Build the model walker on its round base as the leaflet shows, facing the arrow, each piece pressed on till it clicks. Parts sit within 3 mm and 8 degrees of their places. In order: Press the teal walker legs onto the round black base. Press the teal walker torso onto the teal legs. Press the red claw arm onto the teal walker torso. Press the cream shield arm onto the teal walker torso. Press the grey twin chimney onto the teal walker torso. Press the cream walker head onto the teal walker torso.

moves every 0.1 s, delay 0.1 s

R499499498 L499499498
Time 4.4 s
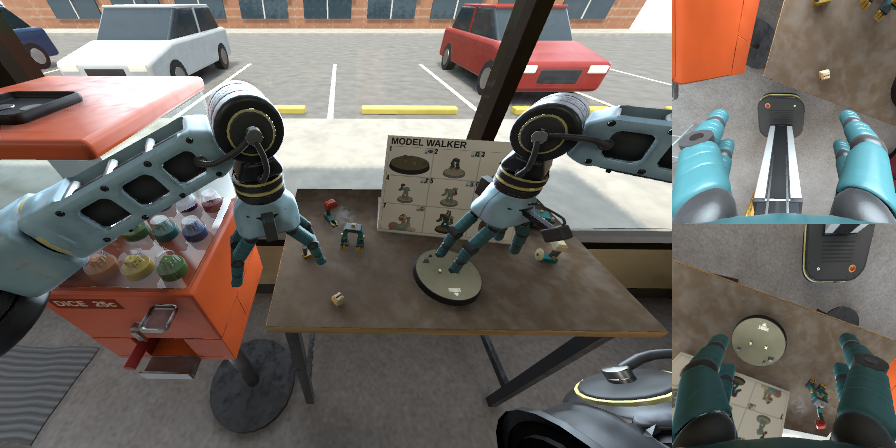C542 R564583328500600500405500468112t519434631i519566631m481566631r481434631e613525269 L476578319500600500595500531112t519566631i519434631m481434631r481566631e414549280 E481542

R499498498 L499498499
R500493499e500495501 L499494499e501494500
R500487499e500488501 L499488499e501488500
R500480499e500480501 L500480498e500481500
R499474498e500475501 L499474498e501475500
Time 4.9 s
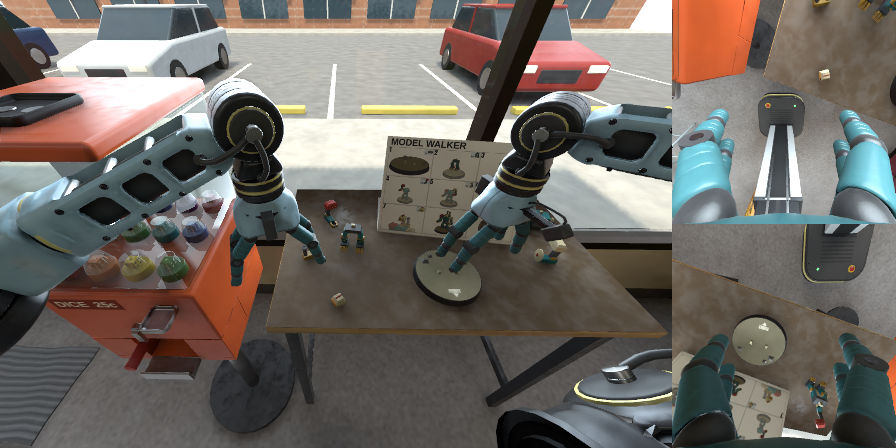C542 R564583328500600500405500468112t519434631i519566631m481566631r481434631e613525269 L475578319500600500595500532112t519566631i519434631m481434631r481566631e414548280 E481542

R499467498e500472501 L499468498e501471500
R499465498e500471501 L499466498e502469500
R500467498e500471501 L500467499e501469500
R500469498e500471501 L500468499e501470500
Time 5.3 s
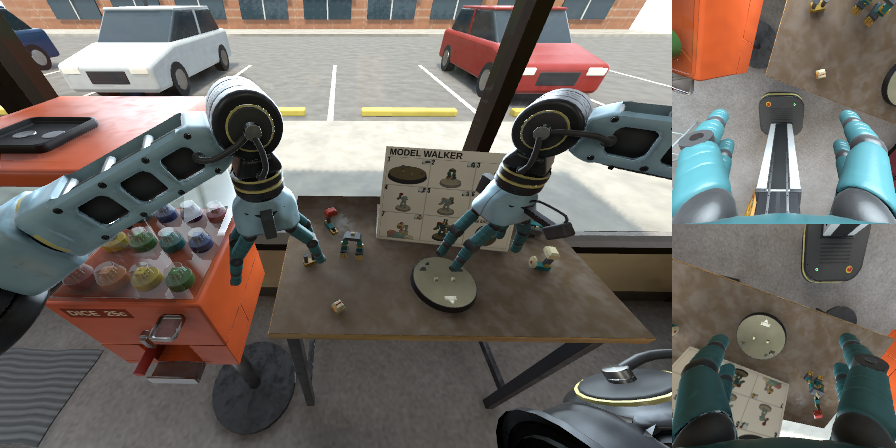C542 R564582328500600500405500468112t519434631i519566631m481566631r481434631e613525269 L475577319500600500595500532112t519566631i519434631m481434631r481566631e414548280 E481542

R500470499e500471501 L500470499e501471500
R499471499e499471501 L499471498e500471500
R499473499e499473501 L499473498e500473500
R499474498e500475501 L499474498e500475500
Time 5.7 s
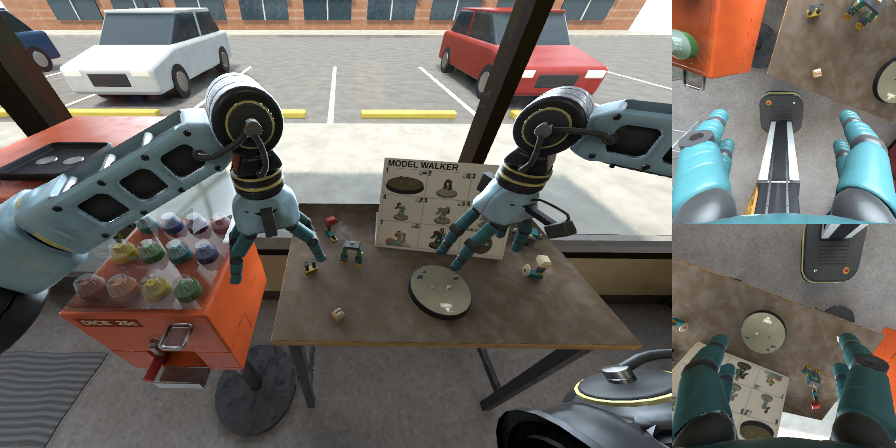C542 R564581328500600500405500468112t519434631i519566631m481566631r481434631e613524269 L476576319500600500595500532112t519566631i519434631m481434631r481566631e415548281 E481542

R499474498e500475501 L499474498e501475500
R500475498e500476501 L500475498e501475500
R500476498e500476501 L500476498e500476500
R500475498e500476501 L499475499e501476500
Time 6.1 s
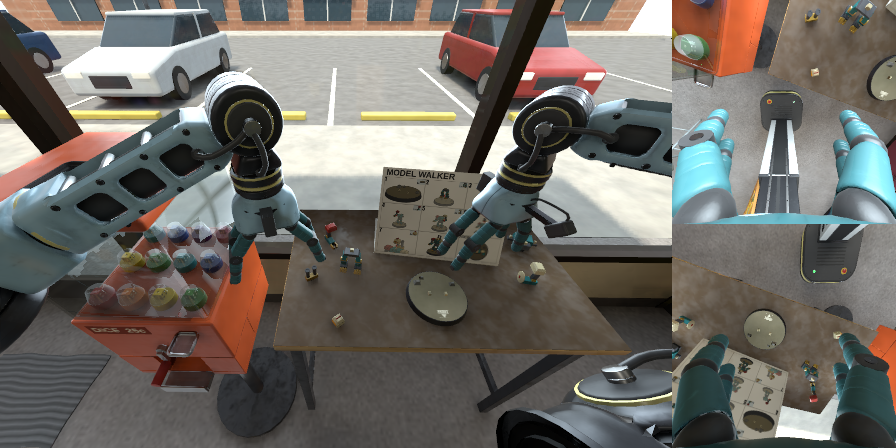C542 R564581328500600500405500468112t519434631i519566631m481566631r481434631e613524269 L476576318500600500595500532112t519566631i519434631m481434631r481566631e415548280 E481542

R499474498e500476502 L499475499e500476500
R499473498e500475502 L499474499e501475500
R499473499e500474502 L499473498e500474500
R499474499e500473502 L499474498e500474500
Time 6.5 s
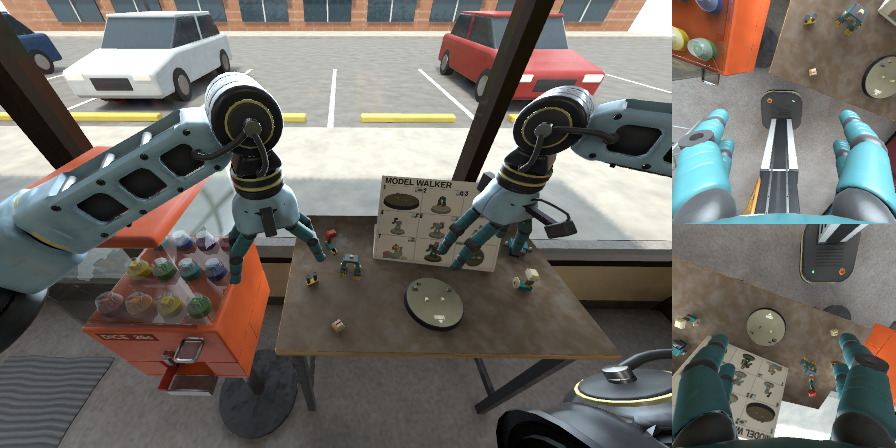C542 R564581328500600500405500468112t519434631i519566631m481566631r481434631e613524269 L475576319500600500595500532112t519566631i519434631m481434631r481566631e415548280 E481542

R499477498e500474502 L499477498e499475500
R499483498e500479502 L499483498e499480500
R500490498e500487501
hold
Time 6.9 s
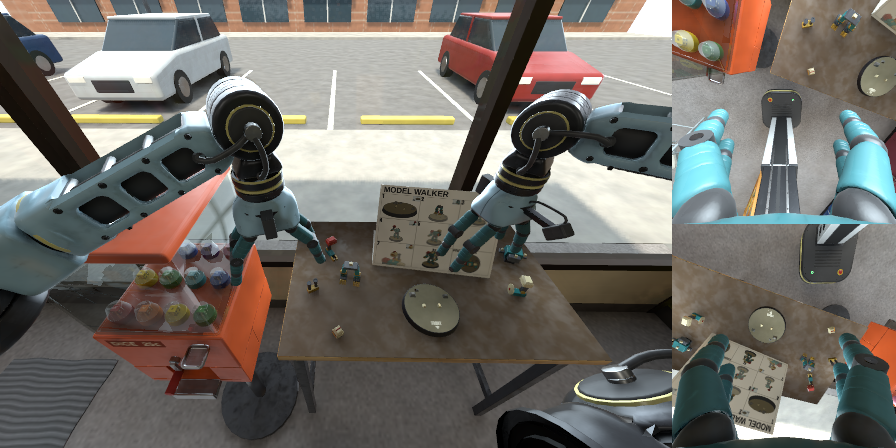C542 R564583328500600500405500468112t519434631i519566631m481566631r481434631e613525269 L476578318500600500595500531112t519566631i519434631m481434631r481566631e414548280 E481542

hold
hold
hold
B502497499
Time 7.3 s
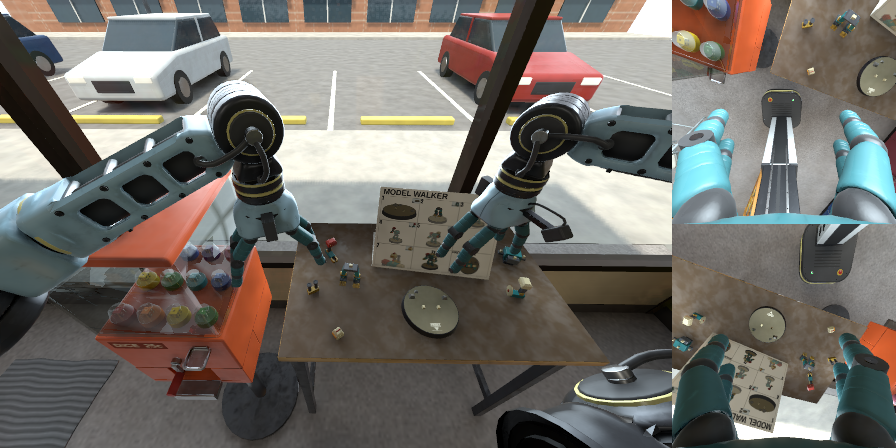C542 R564583328500600500405500468112t519434631i519566631m481566631r481434631e613525269 L475578318500600500595500532112t519566631i519434631m481434631r481566631e414549280 E481542

B505490497
R500499499 B508482494
B511475491
B515468489
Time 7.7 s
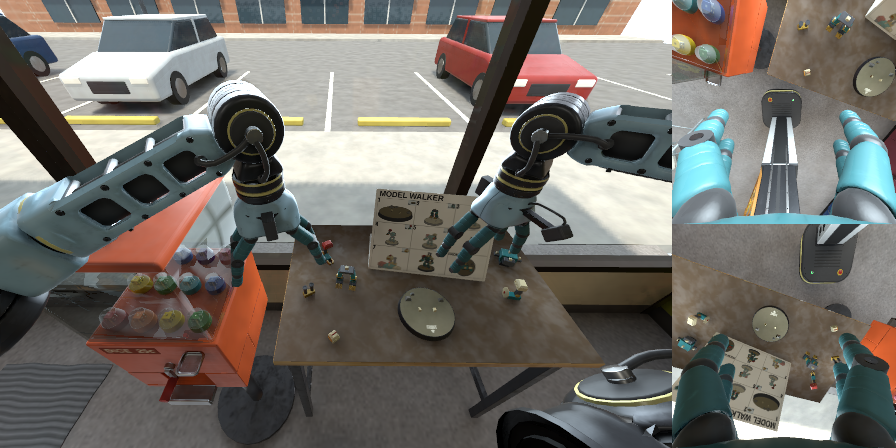C542 R564583329500600500405500468112t519434631i519566631m481566631r481434631e613525270 L476578319500600500595500532112t519566631i519434631m481434631r481566631e415549280 E481542

B518461487
B521456485
B523451483
B525446482
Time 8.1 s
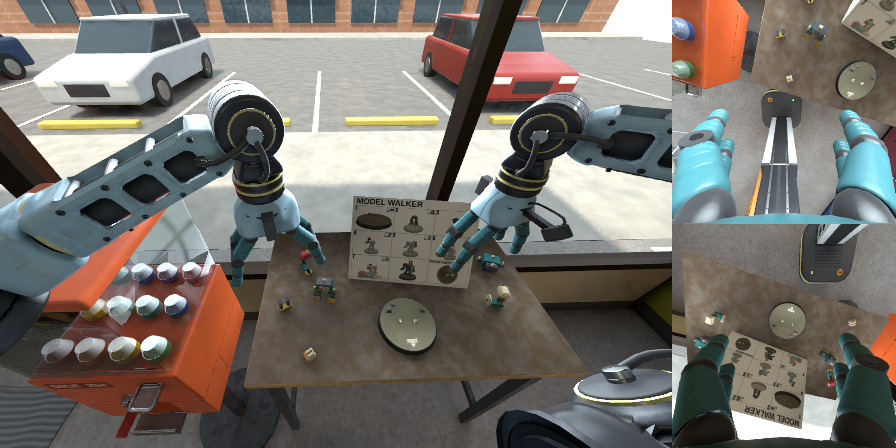C542 R564583329500600500405500468112t519434631i519566631m481566631r481434631e611525268 L476578319500600500595500532112t519566631i519434631m481434631r481566631e412549278 E481542

B526443481
B527441480
L501499499 B527440479
B527439480
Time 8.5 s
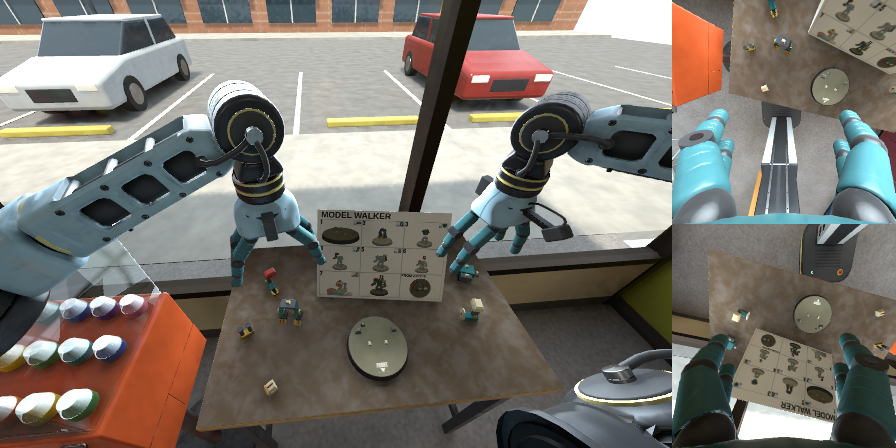C542 R564583328500600500405500468112t519434631i519566631m481566631r481434631e610525267 L476578319500600500595500532112t519566631i519434631m481434631r481566631e411549277 E481542

B527440480
B527441480
B526444481
B524448483
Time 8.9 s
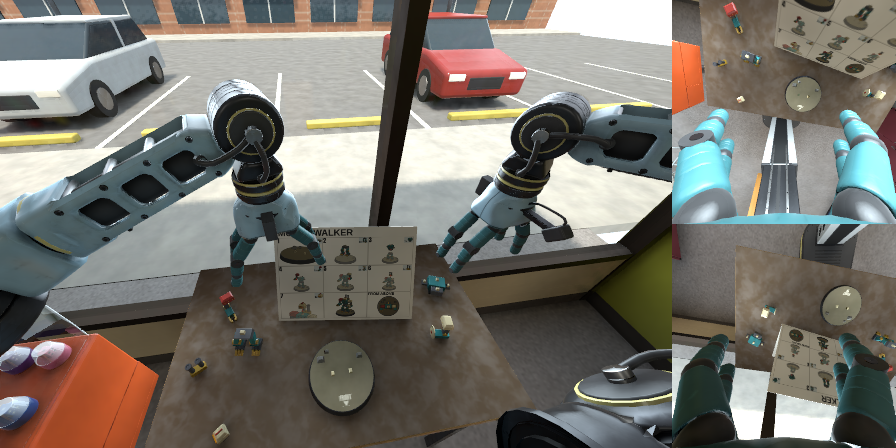C542 R564583328500600500405500468112t519434631i519566631m481566631r481434631e610525267 L475578318500600500595500532112t519566631i519434631m481434631r481566631e411548277 E481542

B521454484
B519459486
B517465488
B514471491
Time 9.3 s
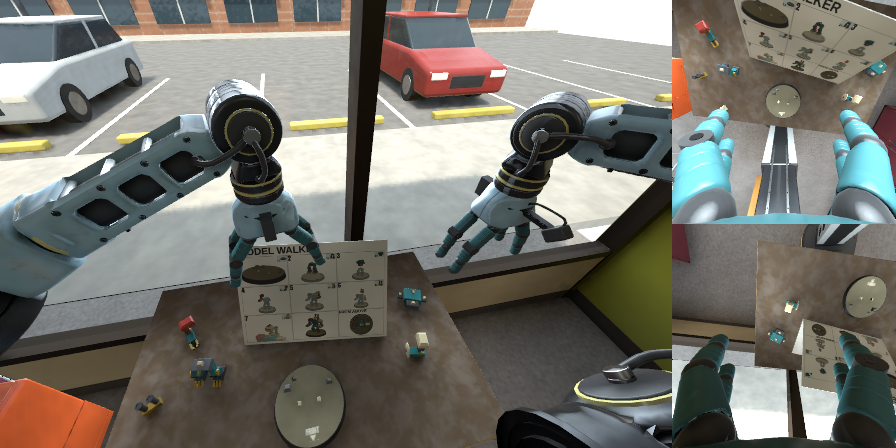C542 R563583328499600500405499468112t519434631i519566631m481566631r481434631e610524267 L475578318500600500595500532112t519566631i519434631m481434631r481566631e411549278 E481542

B510479493
B506486495
hold
hold
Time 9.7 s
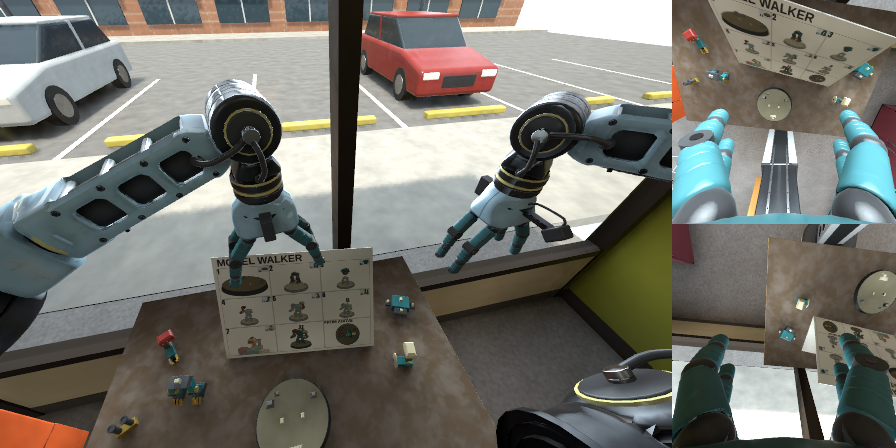C542 R563583328499600500405499468112t519434631i519566631m481566631r481434631e611524268 L475578318500600500595501532112t519566631i519434631m481434631r481566631e412549279 E481542

hold
hold
hold
hold
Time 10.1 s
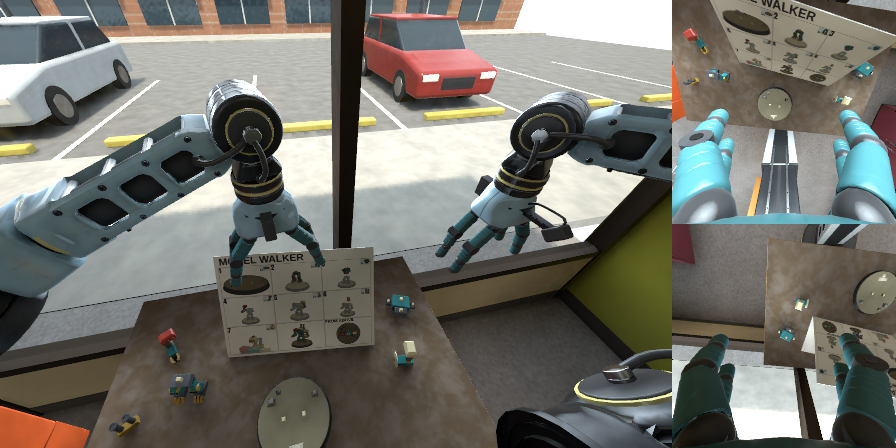C542 R564583328500600500405500468112t519434631i519566631m481566631r481434631e614525270 L476578319500600500595500532112t519566631i519434631m481434631r481566631e415549281 E481542

hold
hold
hold
E501500
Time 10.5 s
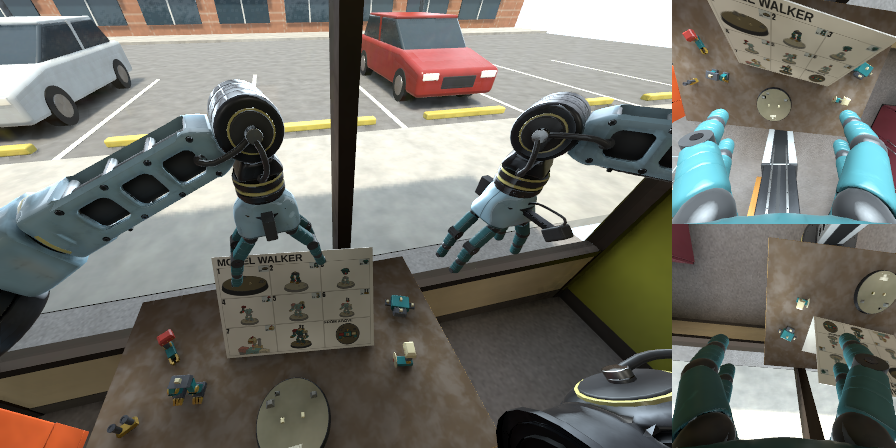C542 R564583328499600500405499468112t519434631i519566631m481566631r481434631e613525269 L475578318500600500595500532112t519566631i519434631m481434631r481566631e414548280 E481542

E516500
E544500
E573500
E588500
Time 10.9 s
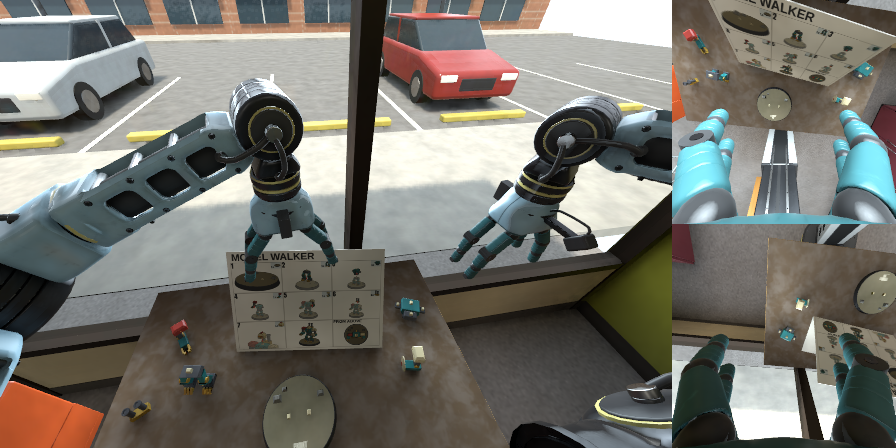C542 R573583322500600500403500477112t519434631i519566631m481566631r481434631e616525258 L484578320500600500597500522112t519566631i519434631m481434631r481566631e419549288 E487542

E582500
E555500
hold
hold
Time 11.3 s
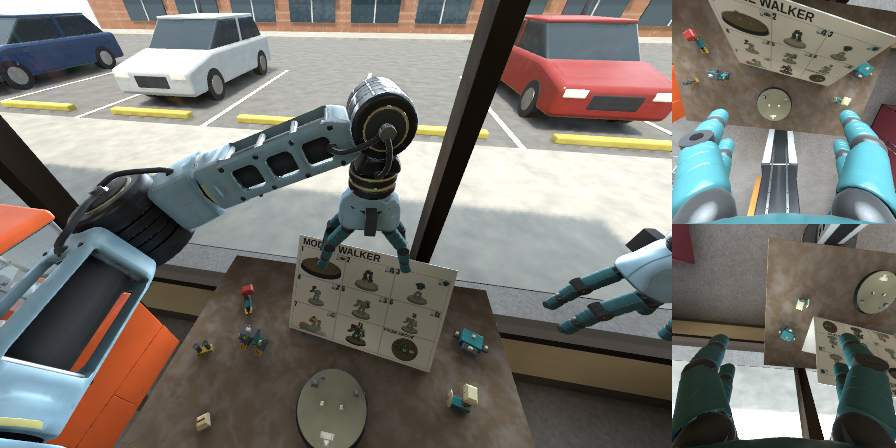C542 R597583294500600500400500509112t519434631i519566631m481566631r481434631e618525220 L512578320500600500600500491112t519566631i519434631m481434631r481566631e440549310 E505542

hold
hold
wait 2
L491497500500505500500t500494500i500506500m500506500r500494500e494495500
L483497502500511500500t500488500i500512500m500512500r500488500e484489499
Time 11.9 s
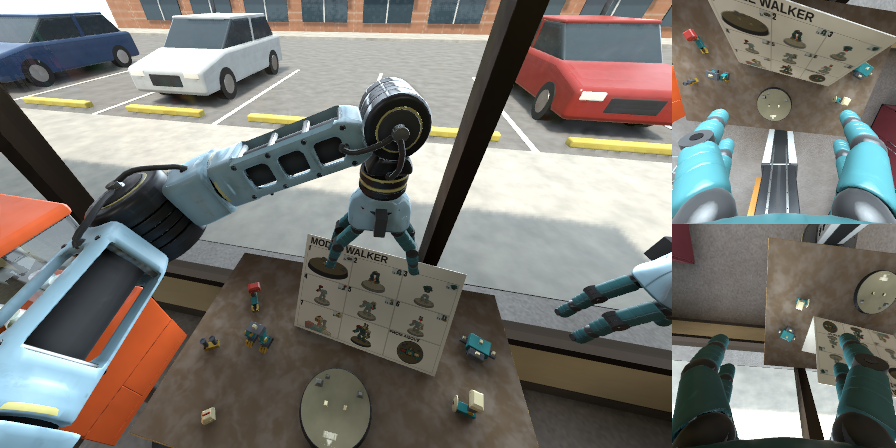C542 R598583292500600500401500511112t519434631i519566631m481566631r481434631e618525218 L514578320500600500599500489112t519566631i519434631m481434631r481566631e442549311 E506542

L471511504500520500500t500488500i500512500m500512500r500488500e468489498
L462529506500526500500t500489500i500511500m500511500r500489500e455491495
L453546507500532500500t500489500i500511500m500511500r500489500e448504493
L449555507500535500500t500489500i500511500m500511500r500489500
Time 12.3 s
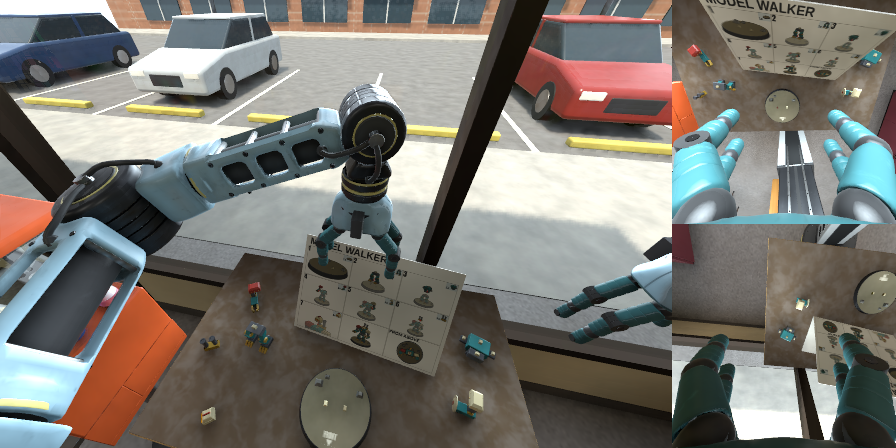C542 R598583292499600500401499511112t519434631i519566631m481566631r481434631e618525218 L506581322499600501596501471089t519552631i519447631m481447631r481553631e433546311 E506542

L447560506499537500500t500489500i500511500m500511500r500489500
L448561507499537500500t500489500i500511500m500511500r500489500
L448561508500537500500t500496500i500510500m500510500r500490500
L449561509500538500500t500495500i500504500m500504500r500496500
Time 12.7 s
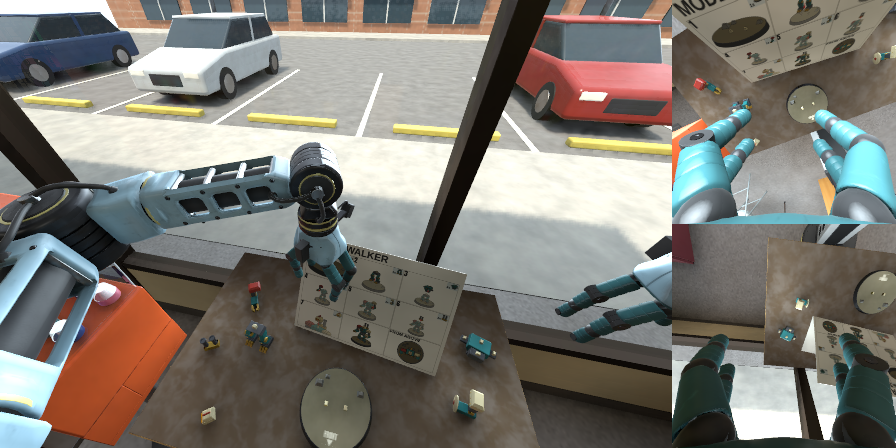C542 R598583292499600500401499511112t519434631i519566631m481566631r481434631e618525218 L490600325500600500576500435062t519538631i519459631m481459631r481541631e416552307 E506542

L448561508500538500500t500499500i500500499m500500499r500500499
L448561507500538500500t500493499i500508499m500508499r500492499
L448561507500538500500t500499500i500503500m500503500r500497500
L449562508501538500500t500494499i500509499m500509499r500491499
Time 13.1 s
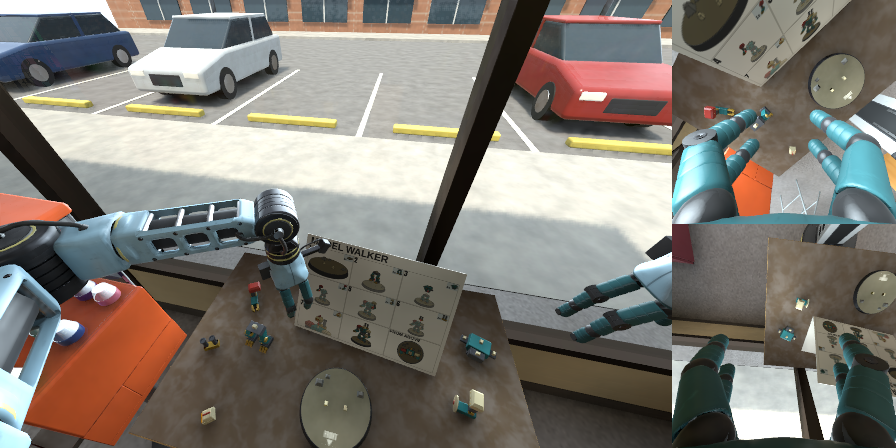C542 R598583292499600500401499511112t519434631i519566631m481566631r481434631e618525218 L474621328500600500542500409053t519534631i519465631m481465631r481535631e402561300 E506542

L449562508501537500500t500502500i500499500m500499500r500501500
L449561507501537500500t500502500
L452556506501535500500
L456549506501531500500
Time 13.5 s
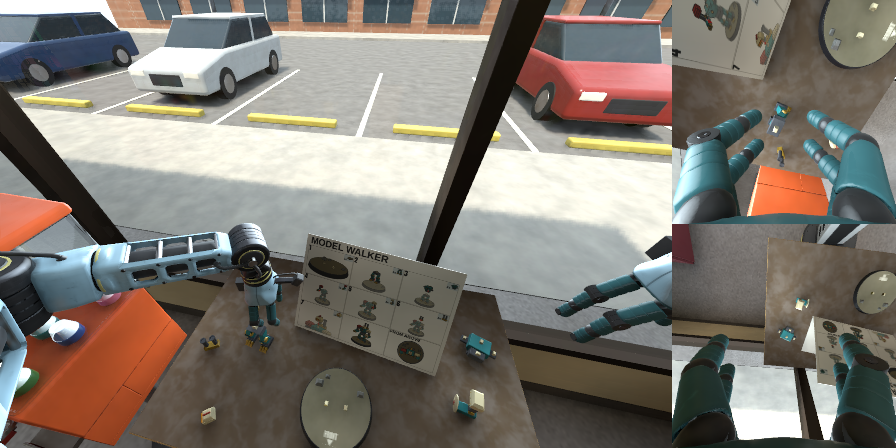C542 R598583292500600500401500511112t519434631i519566631m481566631r481434631e618525218 L457641331501600500500500400048t519532631i519468631m481468631r481532631e394566292 E506542

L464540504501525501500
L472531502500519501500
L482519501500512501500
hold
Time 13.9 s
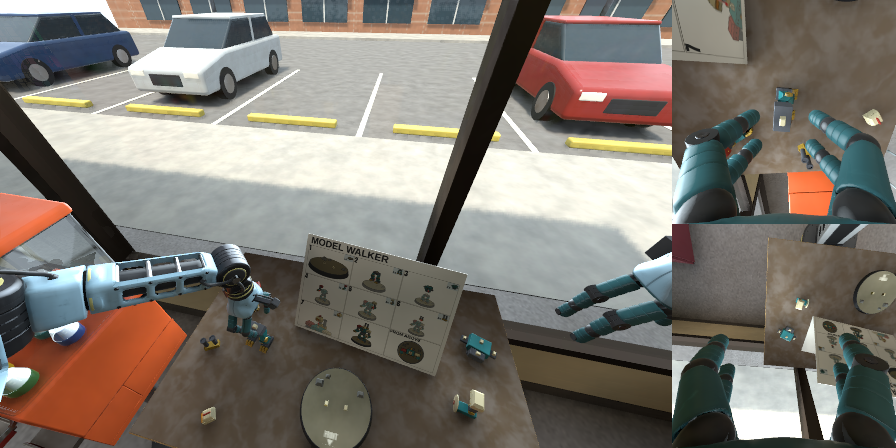C542 R598583292500600500401500511112t519434631i519566631m481566631r481434631e619525218 L444656333500600500469500405050t519533631i519467631m481467631r481533631e391569288 E506542

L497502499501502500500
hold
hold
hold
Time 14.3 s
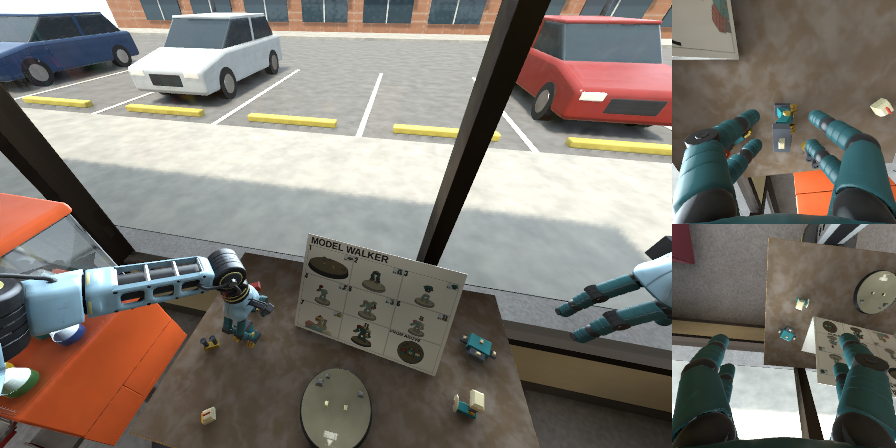C542 R598583292500600500401500511112t519434631i519566631m481566631r481434631e618525218 L442659333500600500464500407050t519533631i519467631m481467631r481533631e390570287 E506542

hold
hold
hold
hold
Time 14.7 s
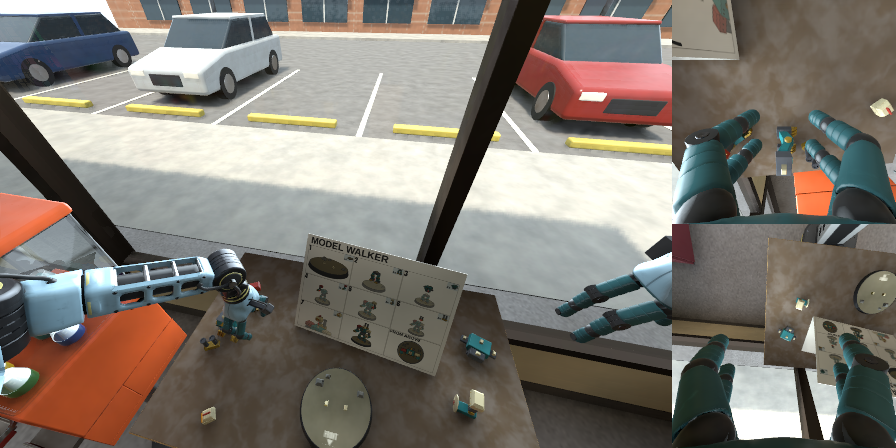C542 R598583292500600500401500511112t519434631i519566631m481566631r481434631e618525218 L442659333500600500464500407050t519533631i519467631m481467631r481533631e390570287 E506542

L491499502
L481500505
L469500510
L461501513
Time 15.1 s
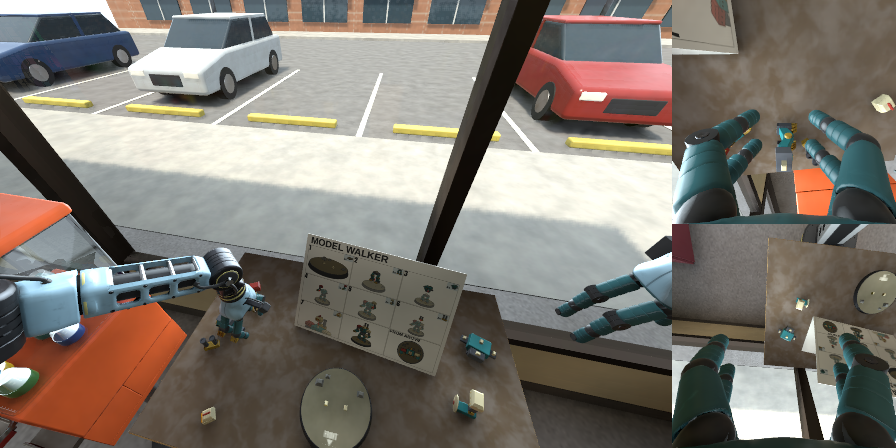C542 R598583292500600500401500511112t519434631i519566631m481566631r481434631e618525218 L439659334500600500464500407050t519533631i519467631m481467631r481533631e389570287 E506542

L458500514
L458500514500501500500
L464499511
L472499509
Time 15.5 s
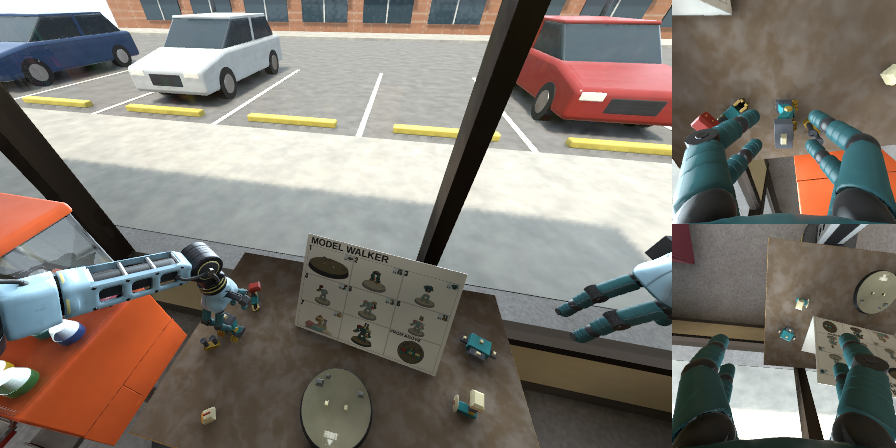C542 R598583292500600500401500511112t519434631i519566631m481566631r481434631e619525218 L426659339500600500464500407050t519533631i519467631m481467631r481533631e387568284 E506542

L483499505
hold
hold
hold
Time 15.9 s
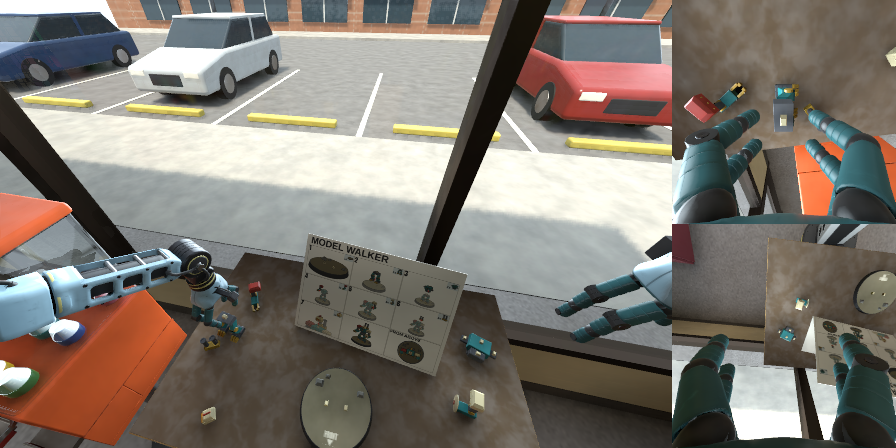C542 R598583292500600500401500511112t519434631i519566631m481566631r481434631e619525218 L420659341501600500463500407050t519533631i519467631m481467631r481533631e386568282 E506542

hold
L499511498500499500500
L499521498500498500500
L499528498
L499527499501498501500
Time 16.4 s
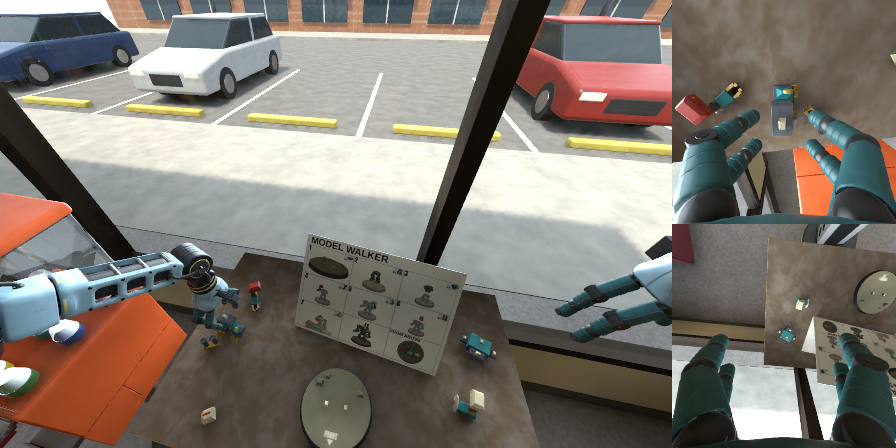C542 R598583292500600500401500511112t519434631i519566631m481566631r481434631e619525218 L420663341500600500464500407050t519533631i519467631m481467631r481533631e386569283 E506542

L499519499
hold
hold
hold
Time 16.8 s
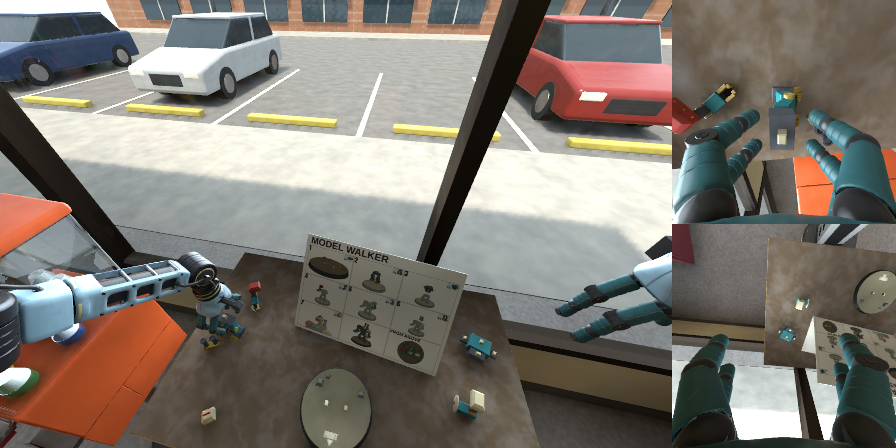C542 R598583292500600500401500511112t519434631i519566631m481566631r481434631e619525218 L419669341499600500466500406050t519533631i519467631m481467631r481533631e389572284 E506542

hold
hold
Lt500488500i500512500m500512500r500488500
hold
Lt500488500i500512500m500512500r500488500
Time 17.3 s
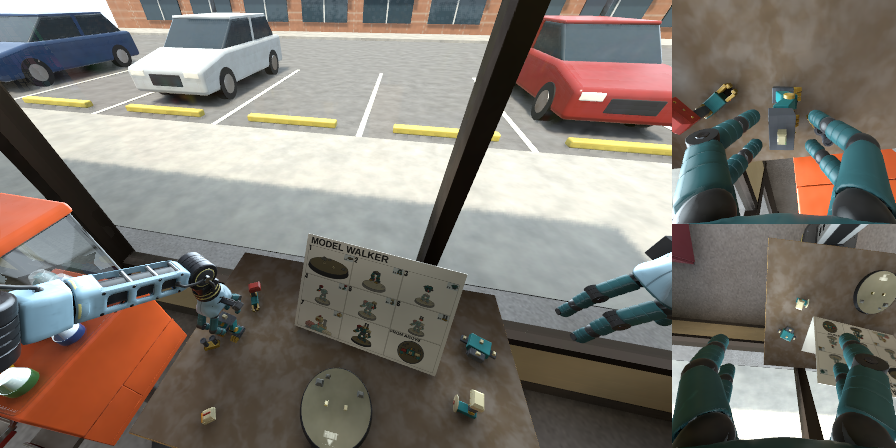C542 R598583292500600500401500511112t519434631i519566631m481566631r481434631e619525218 L419669341499600500466500406045t519531631i519469631m481469631r481531631e389572284 E506542

Lt500488500i500512500m500512500r500488500
hold
Lt500497498i500506498m500506498r500495498
Lt500492495i500515493m500515493r500487494
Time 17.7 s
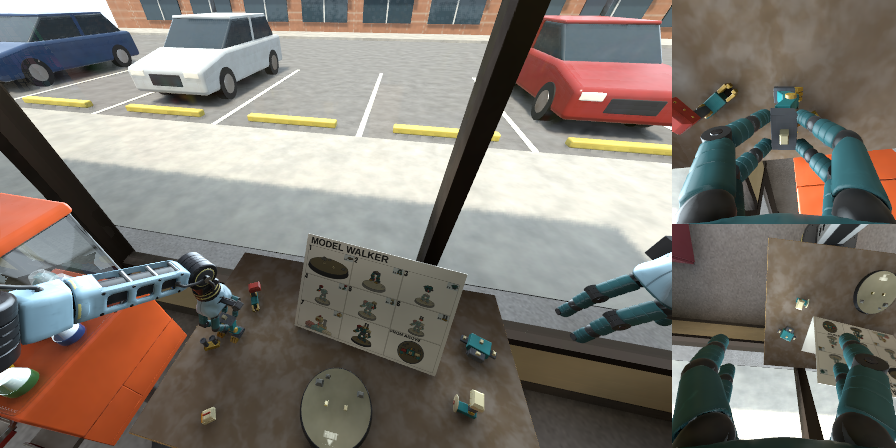C542 R598583292500600500401500511112t519434631i519566631m481566631r481434631e619525218 L419669341499600500466500406023t519519632i519479632m481480632r481519632e389572284 E506542

Lt500487493i500523489m500523489r500479490
Lm500521491
Li500520491
hold
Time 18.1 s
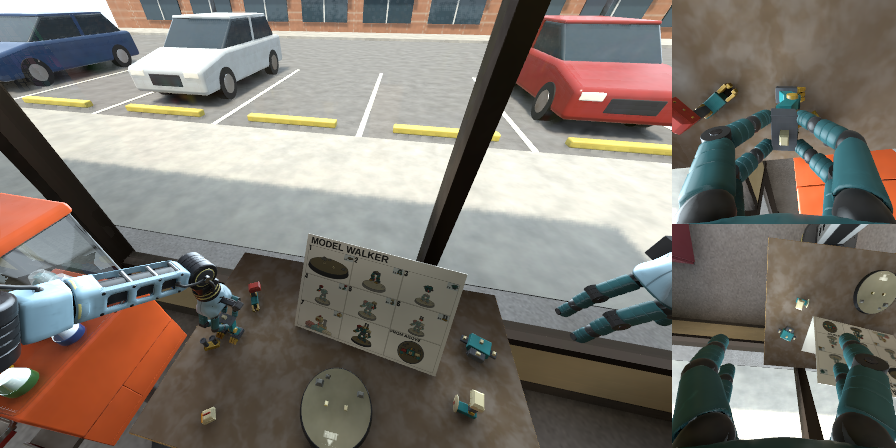C542 R598583292500600500401500511112t519434631i519566631m481566631r481434631e619525218 L420669341499600500466500406021t519518630i519481631m481481631r481519631e389572284 E506542

Lr500481492
hold
hold
L500486499
L502473498
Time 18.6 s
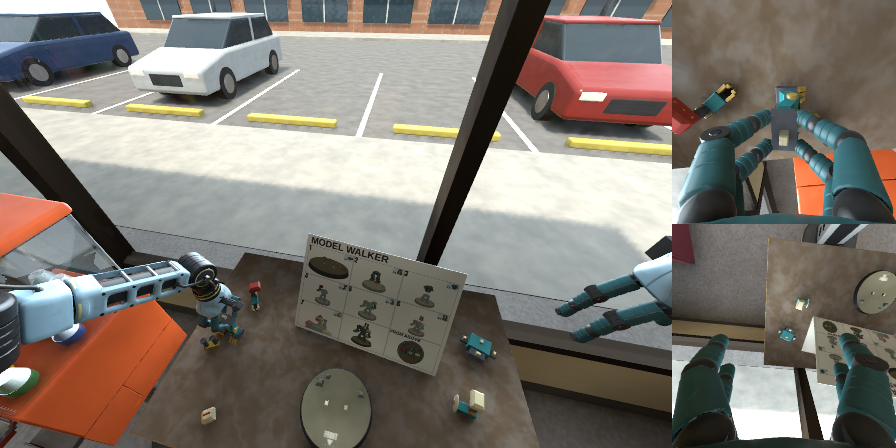C542 R598583292500600500401500511112t519434631i519566631m481566631r481434631e619525218 L419669341499600500466500406021t519518630i519481631m481481631r481518630e389572284 E506542

L508459494
L518456488
L534466478500499500500
L548480469500498500500e500493502
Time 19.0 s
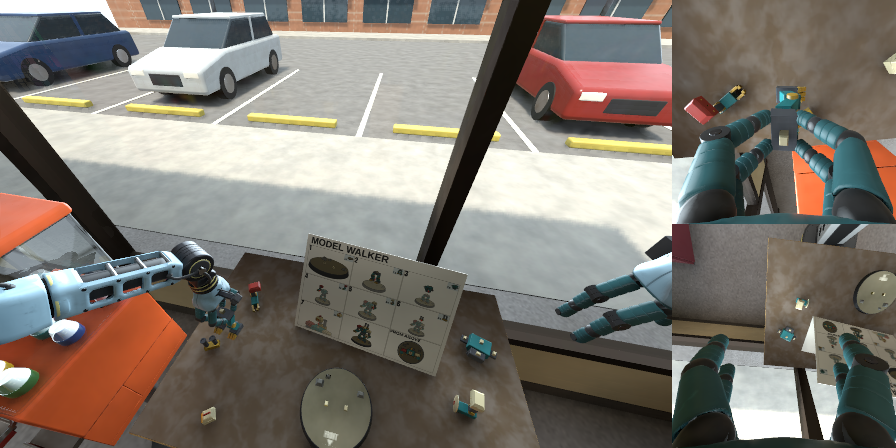C542 R598583292500600500401500511112t519434631i519566631m481566631r481434631e619525218 L423657339500600501466501406021t519518630i519481631m481481631r481518630e385568282 E506542

L559493463501497500500
L563499460501497500500
L564501459501497499500
L563501458500496499500
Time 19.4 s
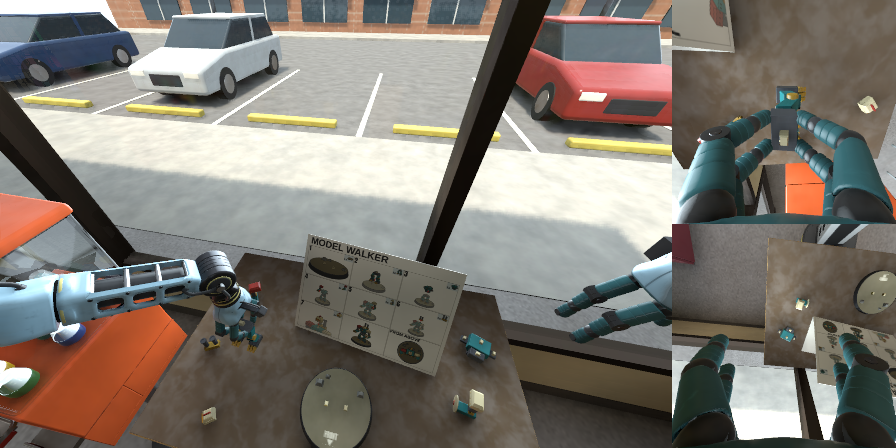C542 R598583292500600500401500511112t519434631i519566631m481566631r481434631e619525218 L442654327499600502469502405021t519518630i519481631m481481631r481518630e386567283 E506542

L563500458500496499500
L564501458501497499500
L565502459501497499500t500489496i500521491
L565503459501497500500
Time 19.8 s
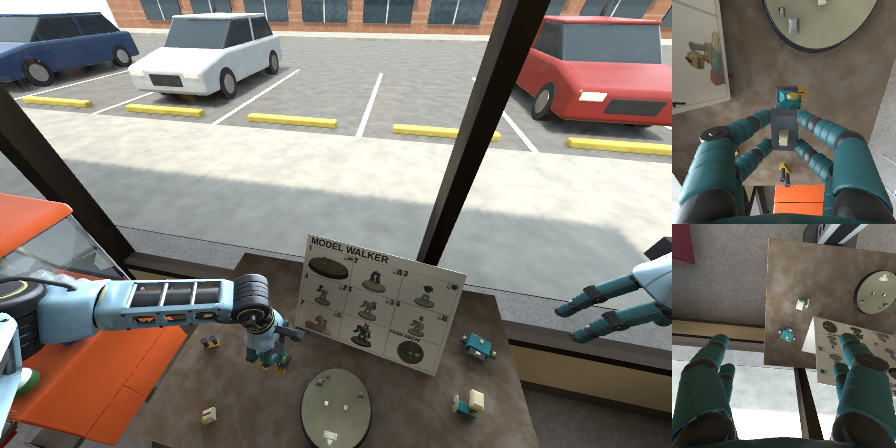C542 R598583292500600500401500511112t519434631i519566631m481566631r481434631e619525218 L463655314499600503472503404021t519518630i519481630m481481631r481518630e393573289 E506542

L564503458501497500500
L562503458501497500500
L557503461501497499500
L551503466501497499500
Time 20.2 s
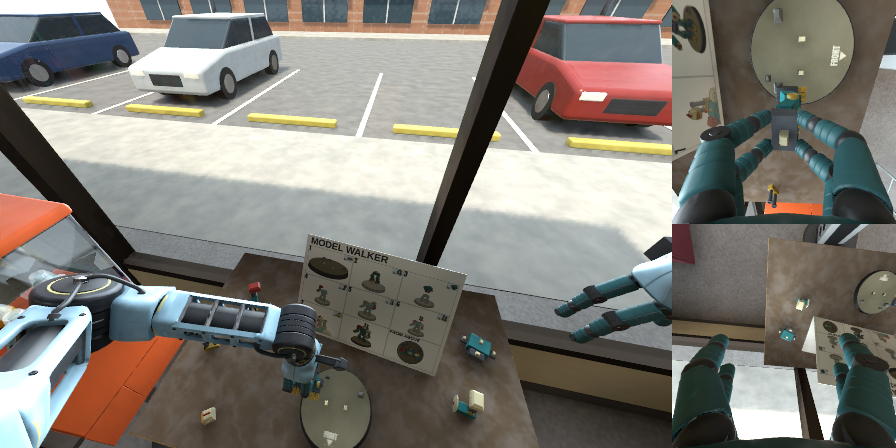C542 R598583292500600500401500511112t519434631i519566631m481566631r481434631e618525218 L484656300498600504476504403021t519518630i519481630m481481631r481518630e408581297 E506542

L539507473
L528510480
L515509488
L506505494
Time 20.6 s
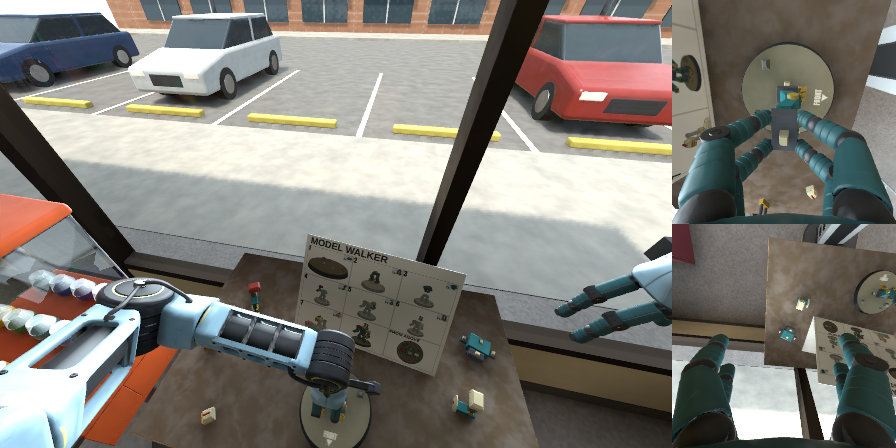C542 R598583292500600500401500511112t519434631i519566631m481566631r481434631e618525218 L497659292498600505478505403021t519518630i519481630m481481631r481518630e422588300 E506542

hold
hold
hold
hold
hold
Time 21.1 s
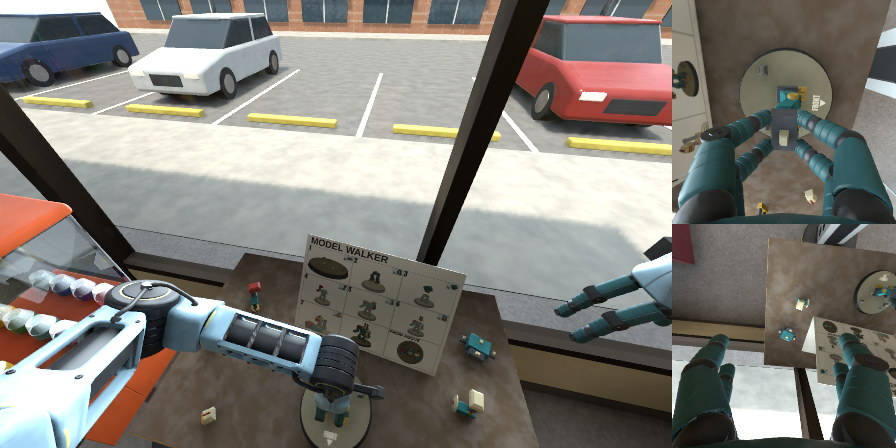C542 R598583292500600500401500511112t519434631i519566631m481566631r481434631e618525218 L498660291499600505478505403021t519518630i519481630m481481631r481518630e424589300 E506542

hold
L498500499
Lm500521490r500480491
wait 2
L500502501501499500500
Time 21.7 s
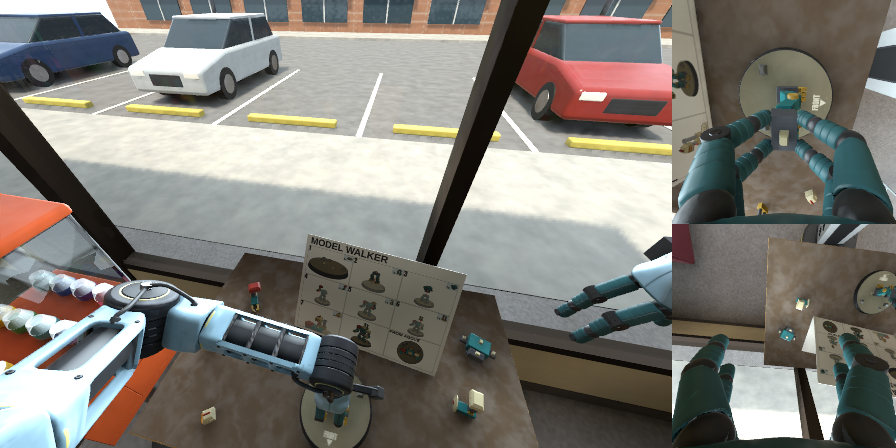C542 R598583292500600500401500511112t519434631i519566631m481566631r481434631e618525218 L498660291499600505478505403021t519518630i519481630m481481630r481518630e424589300 E506542

L501504502502499500500
L502504502
hold
L500501500501500500500
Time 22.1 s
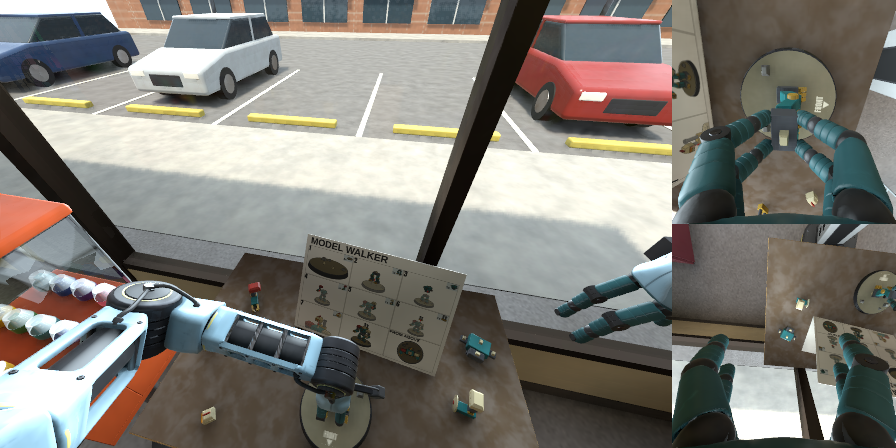C542 R598583292500600500401500511112t519434631i519566631m481566631r481434631e618525218 L498661292499600506479506402021t519518630i519481630m481481630r481518630e425589300 E506542

L499500499
hold
hold
hold
L499499498
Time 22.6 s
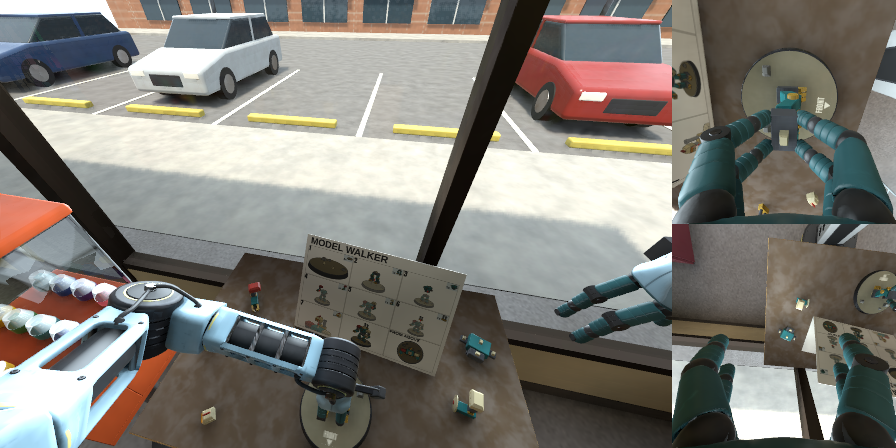C542 R598583292500600500401500511112t519434631i519566631m481566631r481434631e618525218 L498661292499600507479507402021t519518630i519481630m481481630r481518630e425589300 E506542

L499500498500500499500
L499502498
L499504499
L499505499
L499505499
